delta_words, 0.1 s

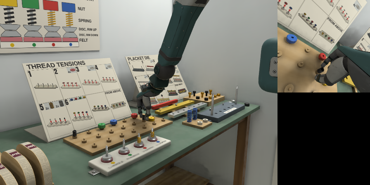R 21 305 996, -1 100 2, -52 -2 86, 15, tips 15 26 124, 15 67 125, 6 44 74. Camera 341, 0 20 98, 100 0 0

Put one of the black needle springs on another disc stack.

R up 1 near 1 ccw 1 close 1t500500500i500500500m500500500
